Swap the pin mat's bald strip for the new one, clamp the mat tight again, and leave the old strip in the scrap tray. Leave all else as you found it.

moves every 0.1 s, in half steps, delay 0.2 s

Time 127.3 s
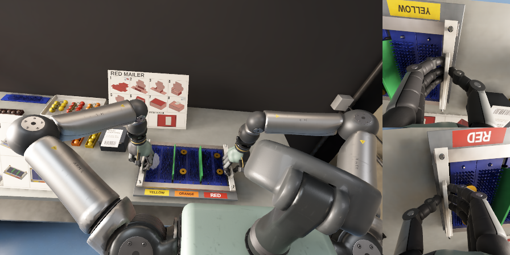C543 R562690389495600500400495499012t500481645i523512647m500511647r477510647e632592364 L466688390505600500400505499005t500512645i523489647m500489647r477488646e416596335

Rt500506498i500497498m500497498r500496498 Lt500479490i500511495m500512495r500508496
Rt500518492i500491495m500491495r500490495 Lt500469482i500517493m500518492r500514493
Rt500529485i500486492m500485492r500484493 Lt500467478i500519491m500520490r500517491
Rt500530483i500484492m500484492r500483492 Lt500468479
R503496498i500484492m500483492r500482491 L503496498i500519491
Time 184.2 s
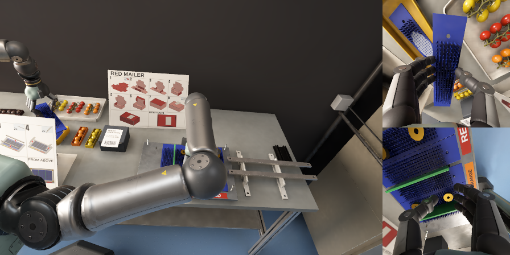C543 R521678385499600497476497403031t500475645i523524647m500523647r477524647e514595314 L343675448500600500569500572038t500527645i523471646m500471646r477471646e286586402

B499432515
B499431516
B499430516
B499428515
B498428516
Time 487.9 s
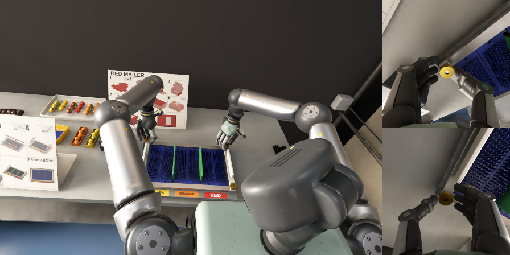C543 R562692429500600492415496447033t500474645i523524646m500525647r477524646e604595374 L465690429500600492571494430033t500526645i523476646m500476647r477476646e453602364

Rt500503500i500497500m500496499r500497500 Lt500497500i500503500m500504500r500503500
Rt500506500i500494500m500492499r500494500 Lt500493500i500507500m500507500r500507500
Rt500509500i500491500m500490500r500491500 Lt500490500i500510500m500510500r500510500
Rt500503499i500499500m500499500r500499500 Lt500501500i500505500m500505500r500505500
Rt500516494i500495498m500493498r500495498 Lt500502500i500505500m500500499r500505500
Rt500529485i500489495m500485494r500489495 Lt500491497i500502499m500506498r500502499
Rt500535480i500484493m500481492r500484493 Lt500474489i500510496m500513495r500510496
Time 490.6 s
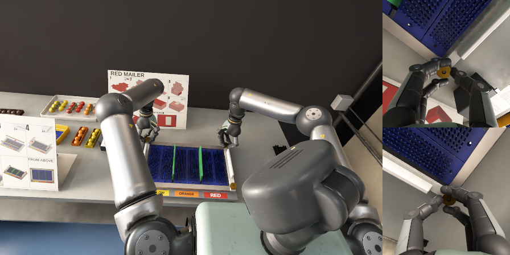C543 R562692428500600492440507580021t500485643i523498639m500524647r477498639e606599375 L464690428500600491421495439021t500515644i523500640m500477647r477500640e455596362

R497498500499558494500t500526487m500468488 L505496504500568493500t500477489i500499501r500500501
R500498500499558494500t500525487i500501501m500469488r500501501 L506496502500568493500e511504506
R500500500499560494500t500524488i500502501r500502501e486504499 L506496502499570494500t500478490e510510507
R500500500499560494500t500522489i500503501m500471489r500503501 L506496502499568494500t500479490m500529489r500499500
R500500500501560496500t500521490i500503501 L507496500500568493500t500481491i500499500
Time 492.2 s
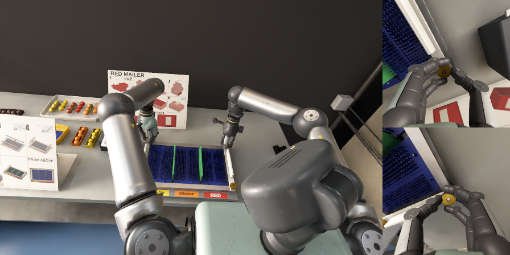C543 R561692428500600492538508592023t500484644i523502641m500524647r477501641e606602376 L464690430500600492414504552023t500516644i523497642m500476648r477497642e456595363

R504492501499462504500t500501499i500503500m500502500r500502500e485488496 L508490496499454504500t500499499m500498500r500498501
R504492501501442506500t500498499i500506501m500505500r500506501e489482494 L508492496501430506500t500502499i500494501m500495500r500494501
R504492498501422506500t500495499i500515504m500506500r500515504e488482493 L505494496501410508500t500506499i500485503m500495499r500484503
R504496495500410507500t500494499i500516504m500503499r500517504e488484493 L504496495500396510500t500506499i500483504m500498499r500483504
R502498497498408509500t500494499i500514503m500500499r500514504 L502496497500394510500t500505499i500486503m500501499r500486503e507514508
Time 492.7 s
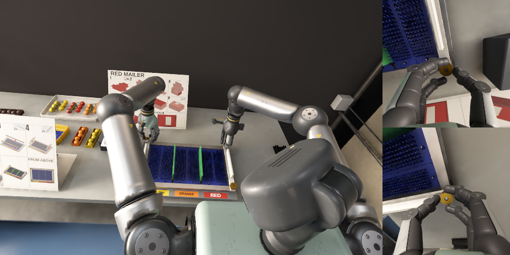C543 R561691429500600491516509598029t500479645i523504641m500526647r477503641e604599375 L465689430500600491404502527029t500521645i523496642m500474648r477496642e455597363

R502498497498406509500t500498500i500508502m500498499r500509502 L501498498500392510500t500502500i500492502m500503499r500492502e510508507
R502498497501406508500i500505501m500497500e494494498 L501498498500392510500t500499500i500496501m500504499e511504506
R504498495501408508500m500497500r500503501e499506502 L501498496500394510500r500498500e509502504
R504500495500408507500m500497500e496510502 L501496496502392511500i500498500r500498500e506504505
R504500498500406507500m500497500 L501498496502392511500e505508506
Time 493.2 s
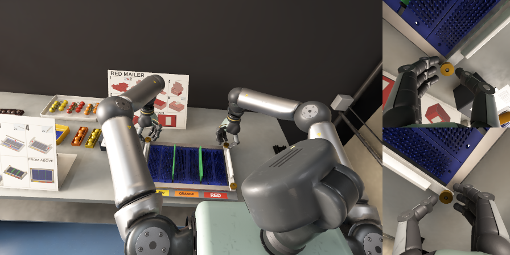C543 R561690429500600491429506570037t500473644i523522646m500528646r477522646e602594373 L465688430500600491431494428036t500527644i523478646m500473647r477477647e455599364

R502498497500408507500e493504502 L501500496500394510500r500499500e509506504
R502498497500406510500e499510504 L501498496500392510500
R502502497498408509500e499510502 L502498497500394510500
R504502498501422506500 L502502497501410508500
R502506497500448503500e493510502 L501506496501438506500
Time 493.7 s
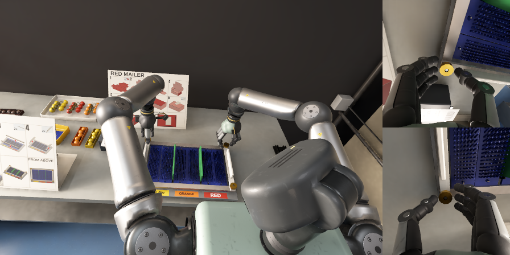C543 R561690429500600491401499489033t500474644i523524646m500524646r477524647e603594373 L465688429500600491527491404033t500526644i523476646m500475647r477476646e454600364

R501506496500470503500 L501506496500464503500
R502504497499488502500 L502502497500486503500
hold
hold
hold
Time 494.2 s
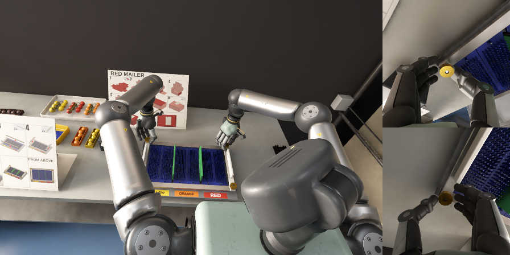C543 R561692429500600491415496447033t500474644i523524646m500524646r477524647e603595373 L465690429501600491571493430033t500526644i523476646m500475646r477476646e453603364

hold
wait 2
L502498494
hold
L502498497
hold
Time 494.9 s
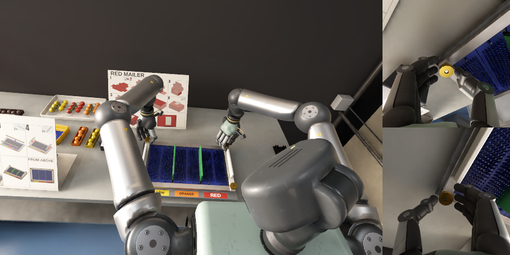C543 R562692429500600491415495447033t500474644i523524646m500524646r477524647e603595373 L465690429500600491571494430033t500526644i523476646m500475646r477476646e453603364

Ri500499500m500499500r500498500 Li500501500m500502500r500501500
Rt500504500i500496500m500495500r500495500 Lt500496500i500505500m500505500r500505500
Rt500508500i500492500m500492500r500491500 Lt500492500i500508500m500508500r500508500
Rt500511500i500490500m500490500r500495500 Lt500489500i500510500m500510500r500510500
Rt500506501i500496500m500499500r500495500 Lt500492498i500503499m500504499r500503499
Rt500498500i500496500m500501499r500496500 Lt500478490i500508496m500512495r500508496
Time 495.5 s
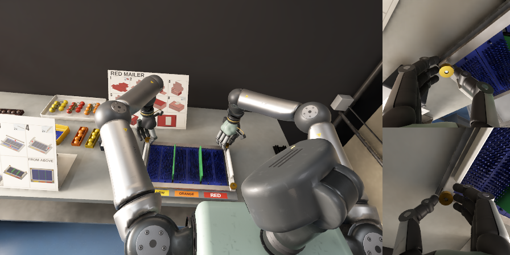C543 R562692429500600491415495447027t500476644i523521646m500521647r477520647e603595373 L465690429500600491571494430028t500524645i523479646m500479647r477479647e453603364

Rt500514494i500495498m500490496r500493497 Lt500467480i500513493m500520491r500513493
Rt500527486i500487495m500481494r500487494 Lt500467480i500513494m500522491r500513494
Rt500537478i500483492m500476491r500482492 L498498499500502500500t500466481i500512496m500526490r500512496
R502498497500510500500t500535480r500486494 L498496499501512498500t500469482i500506498m500528489r500506498
R502498497501518498500m500472489 L501496496501522496500t500469483e506494502
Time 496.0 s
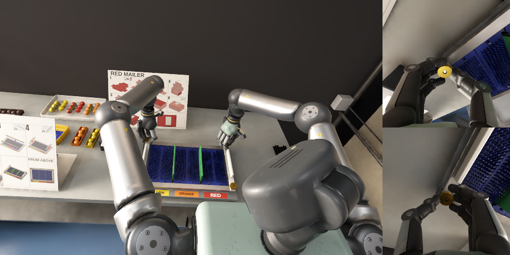C543 R562692429500600491415496447023t500479645i523513645m500520647r477512645e603595373 L466690429500600491571494430024t500518643i523492642m500477647r477492642e453603364

R501498496501520498500t500530482i500497499m500468487 L500496497501526496500t500471483i500501500m500530489r500501500
R496498495501520498500t500527484i500499501m500466487r500499500 L500496497500524497500t500471483i500501500m500532488r500501500
R496498495500518497500t500526485i500500501m500467487r500501501 L498496499500522497500t500471484
R496498495500518497500t500524487i500501502m500467488 L498496499500522497500
R496498495501520498500t500523488i500502501m500468488r500502502 L498496499500524497500
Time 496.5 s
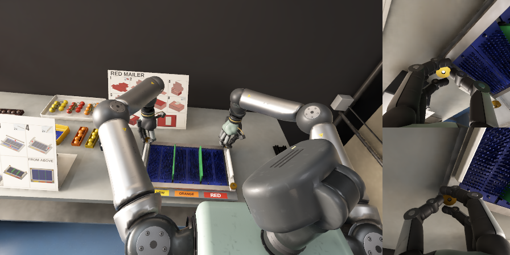C543 R563692429500600491408496460021t500486643i523497639m500525648r477496638e605596374 L466690428500600492558493419023t500515642i523500639m500475647r477500639e452602363

R500498497500500500500t500521489i500502501m500469488r500502501 L500498497500500500500
Rr500502501
Rt500522489m500467488r500500501 Lt500471483i500501500m500534487r500502500
hold
hold
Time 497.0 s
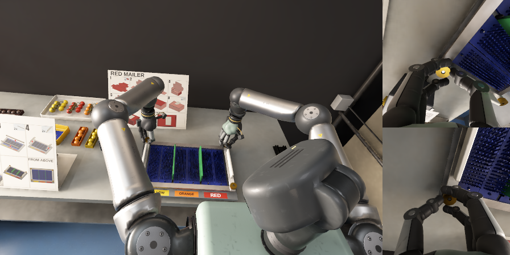C543 R563692429500600491406497466021t500486643i523499641m500525648r477498640e604596374 L466690428499600492552494415023t500515643i523501639m500475647r477501639e451601362

R500498497501502498500t500521490 L500498497498502499500
R498498496501510498500t500519492i500501501m500471490r500501500 L498498499498512499500
R495498494501522498500t500517492i500502501m500474491r500503500 L497498500498526496500
R498500493500538497500t500516493i500503501m500476492r500504501 L497498500498544493500
R498500493501548496500t500515494i500503502 L497498500498554493500
R496500495501540496500t500514494i500503501m500474491r500503501 L499498502498546496500t500471484
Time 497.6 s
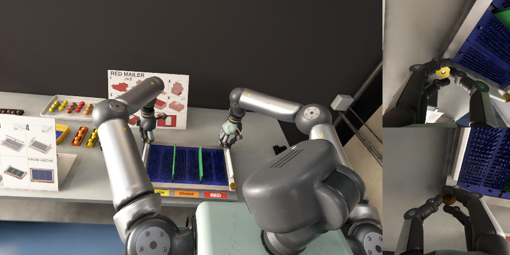C543 R563692429500600491403498477022t500485644i523501641m500525648r477500641e605597374 L466690428500600492540493409023t500515643i523502639m500474647r477503639e451601363

R496500495500528497500r500502501 L499498502500532497500
R496500495500524497500t500514494 L500498503500526497500
R499500494500522500500t500515494 L500498503500526497500t500472484r500499500e518492506
R499500494500522500500t500517493 L502498501500526497500
R499500494500522497500e490502500 L502498501498524496500
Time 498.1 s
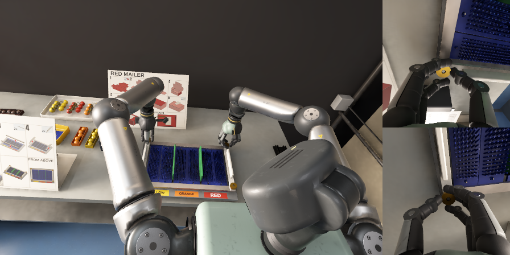C543 R563692429500600491400501506023t500483645i523504642m500523648r477503642e605599375 L465690428500600492507492401024t500516644i523502639m500475647r477503639e452600362

R501498498500496500500t500518492i500499500m500474490r500499499 L501498498500496500500
hold
hold
hold
Lt500473485i500499501m500535486
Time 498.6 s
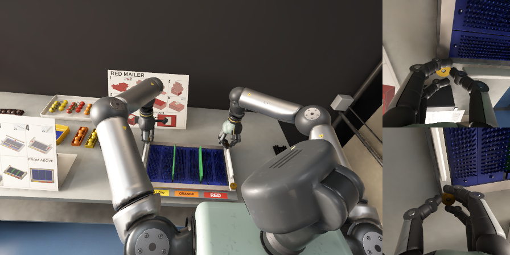C543 R563692429500600491400501509023t500483645i523503643m500523648r477503642e605599375 L465690428500600493503493400023t500515643i523502638m500475647r477502639e452598362

L506500499500502500500t500473486i500499502r500500501
L504498501498512499500t500474486
L506498502497526498500
L506498502498542496500t500475487m500534487r500499500
Rr500500501 L506498502498558493500
L506498502498568493500t500477489i500498501m500533488r500498501
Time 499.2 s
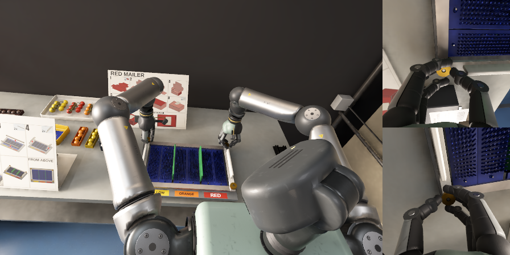C543 R563692429500600491400501509023t500483645i523503642m500523648r477502642e606599375 L464690428500600492490492401023t500515644i523502639m500475647r477502640e453598362

L503498502499566494500t500478490i500497501m500531489e521488506
L502498501501550496500t500479490m500530489r500498501
Rt500517493i500501500 L504498501500534497500t500479490m500529489
L504498501500526497500t500480491i500498501r500498501
L504498501500526497500m500528490e508510506
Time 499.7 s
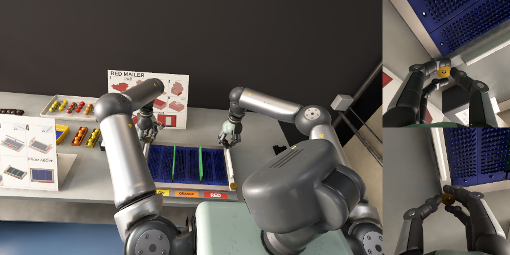C543 R563692429500600491400501509023t500483645i523503642m500523648r477503643e606599375 L464690428500600491442493419022t500516644i523499641m500476648r477499641e455595362

R502498497500500500500t500516493r500501500 L502498497500494500500t500481491e505508506
Le508502506
Lt500480491i500501500m500529489
hold
hold
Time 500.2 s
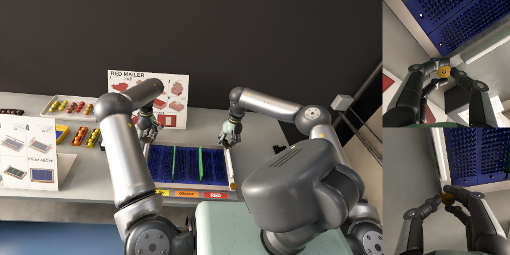C543 R563692429500600491400501509023t500483645i523504643m500523648r477503643e606598375 L464690428501600491439493421022t500516644i523498642m500476648r477498642e455595362

R501498498500500500500t500510496m500484495 Lt500488495m500518495
Rt500502499m500497499 L503498500500502503500t500498499i500499500m500503499
R501500498500498500500t500499500m500501500 L501498498499504502500t500501500m500499500
R502496497i500501500r500501500 Li500498500r500499500
R502480497t500499500i500502500m500501500r500502500 L502492497500500500500t500500499i500498500r500498500
R501462496r500502500 L502482497502496501500t500501500i500498500m500499500r500498500
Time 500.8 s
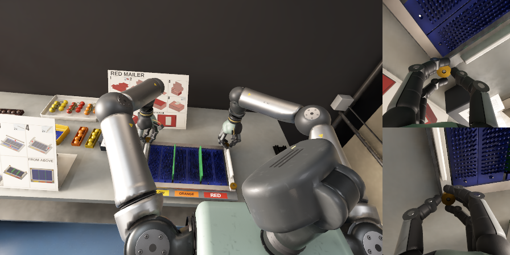C543 R563692429500600491400501507026t500481645i523504643m500525648r477503642e605598375 L464689428500600491438493422026t500517645i523498642m500474648r477498642e455595362

R501446488502492501500t500496500i500505501m500503500r500505501e491462488 L502468497t500503500i500495501m500496500r500495501
R503442480502476501500t500492500i500514502m500505499r500514502e495448481 L502462494t500508500i500485503m500494499r500485503
R504458468500446500500t500492500i500517503r500518503 L503460487500502500500t500509500i500482504r500481504
R502478454500420500500i500515503m500501499r500516503 L503464480i500484503m500498499r500484503
R502492448499410502500i500510502m500499499r500510502 L502474471503504500500i500490502m500501499r500489502
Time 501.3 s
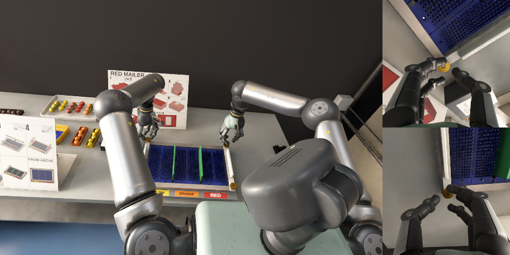C543 R563680426501600492400500493034t500477645i523513644m500529648r477512644e606590372 L464683428500600492439493421034t500522645i523489644m500470647r477489644e455592361

R501496446499404502500m500497499r500506501 L503484460503508500500i500494501m500502499
R501498446499404502500m500497499 L503490447504508501500m500503500
R500498447500406500500 L503496440504508501500m500503500e455484460
R501500446498404499500 L503498437504510501500m500503500
R501500446497404500500m500499500 L503498437504512501500
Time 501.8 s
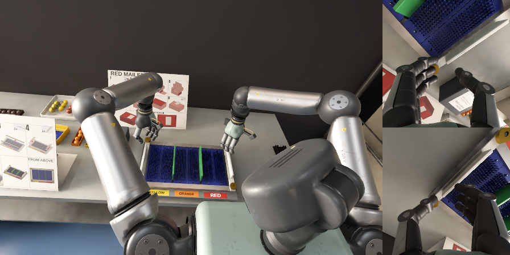C543 R563678413506600495442499418037t500473645i523525646m500527647r477525646e610578366 L465678417499600495434495425039t500527644i523475646m500471646r477475646e446587353

R501500446497402500500 L504498435504512501500
R502498448497404500500 L504498435504510501500
R502498448497406500500 L504498435506510499500
R501500446497404500500 L503498434506512499500e462502454
R501500446498404499500 L503498434503512500500
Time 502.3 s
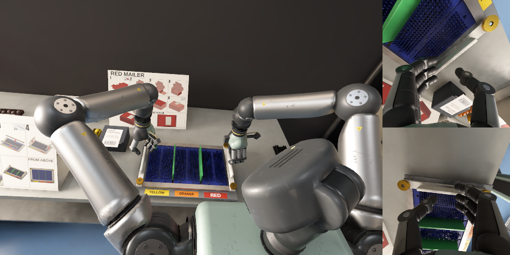C543 R563678398509600500530498405036t500472645i523525646m500526646r477526646e612569359 L465678400498600500427498432037t500527644i523475646m500473646r477475646e433585340

R503498447498404499500 L503496437503510500500
R502498448498404499500 L504498435506510499500
R500498447498404499500 L506498436506510499500
R501500446498402499500 L503498440503510500500
R503500447498404499500e523494490 L503498447503510500500e478514463
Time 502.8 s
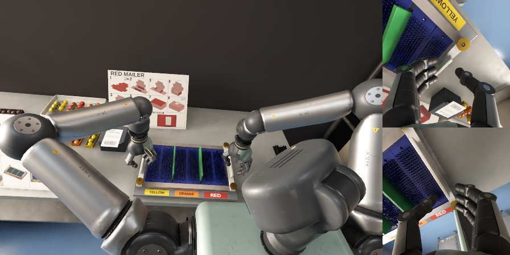C543 R563678384506600506594496466036t500472645i523525646m500526646r477526646e614561352 L466678383499600505420502440037t500527644i523475646m500473646r477475646e422587326

R504502452498414499500e522500497 L503500457503508500500e483512469
R503506460498426499500 L503502467503506500500
R502510471498446499500 L501504478
R501512483500468500500 L503504487500502500500
R502510491500486500500 L502502494
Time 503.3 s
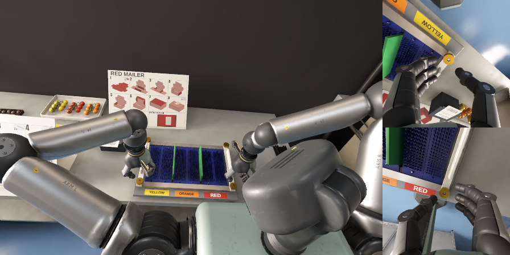C543 R563679372501600509592495540036t500472645i523525646m500526646r477526646e619558348 L466679372500600509416505446037t500527644i523475646m500473646r477475646e415592316

L502500497
hold
R502498497500500500500
R502500497t500502500i500499500m500499500r500499500 L501500498t500499500i500501500m500501500r500501500
R501510498t500503499 L501510498t500498500
R503524500t500509497i500496499m500496499r500496499 L502524497t500490498i500505499m500505499r500505499
